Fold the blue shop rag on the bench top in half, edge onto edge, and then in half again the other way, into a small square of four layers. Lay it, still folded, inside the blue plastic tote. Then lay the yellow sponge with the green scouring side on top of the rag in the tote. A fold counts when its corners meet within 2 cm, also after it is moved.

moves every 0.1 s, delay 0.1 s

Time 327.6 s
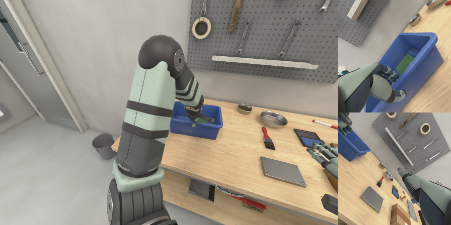C537 R603589295514594531539466585025t546587563i523621581m504628586r485623580e594544190 L537621383501600505474505404029t513483604i517442606m504440605r490440602e499522318

Lt500496500i500507500m500505500r500505500
Lt500496500i500507500m500505500r500505500
Lt500496500i500507499m500505500r500505500
Lt500496500m500505500r500505500
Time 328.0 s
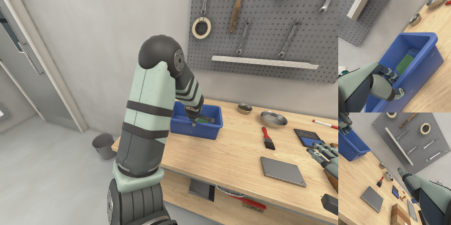C537 R603589295514594531539466585025t546587563i523621581m504628586r485623580e594544190 L537621382501600505474505404018t513478604i517450606m504446605r490446602e499522318

Lt500496500i500502499m500505500r500505500
Lt500495500m500505500r500505500
Lt500495500
Lt500498499i500502499m500501499r500504500
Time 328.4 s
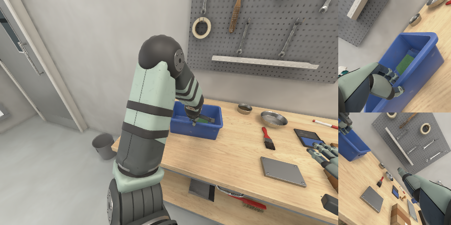C537 R603590295514594531539466585025t546587563i523621581m504628586r485623580e594544190 L537621382501600505474505404011t513474605i517451606m504451606r490451602e499522318

Lt500493498i500506498m500502498r500502499
Lt501488496i500509497m500504498r500503499
Lt501486495m500504498
Lt501486495i499508497m500504498
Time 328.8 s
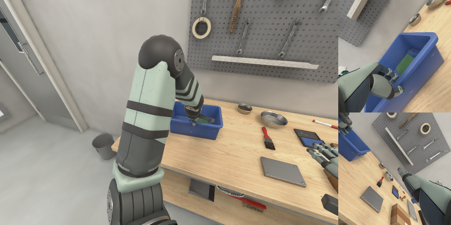C537 R603589295514594531539466585025t546587563i523621581m504628586r485623580e594544190 L537621382501600505473505404009t513474604i518452605m503452605r489452602e499522318

Li499508497
hold
Lm500504499
hold
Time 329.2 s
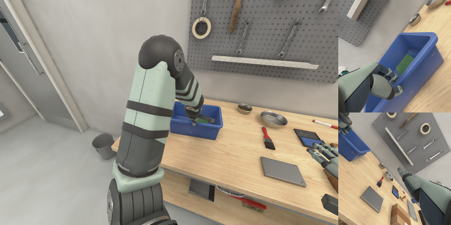C537 R603589295514594531539466585025t546587563i523621581m504628586r485623580e594544190 L537621382501600505473505404009t513473604i517452605m503452605r489453602e499522318

hold
hold
L500498500
hold
